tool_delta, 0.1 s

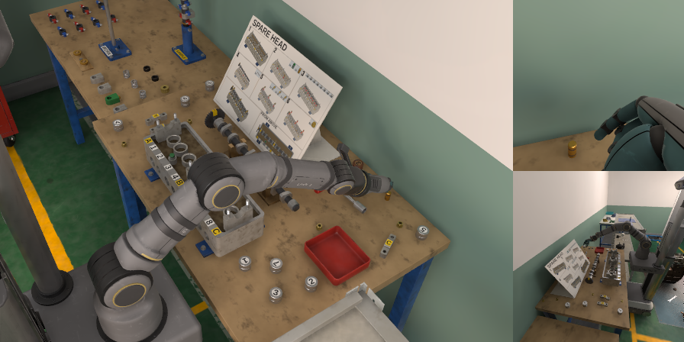R 313 1000 932, 8 79 61, 99 1 -14, 30, tips 13 10 105, 13 69 105, 5 37 62. Base. Camera 1101, 1 72 70, 100 -2 0

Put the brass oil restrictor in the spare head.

R490533532483510519499t501500500m500500500 B500500500
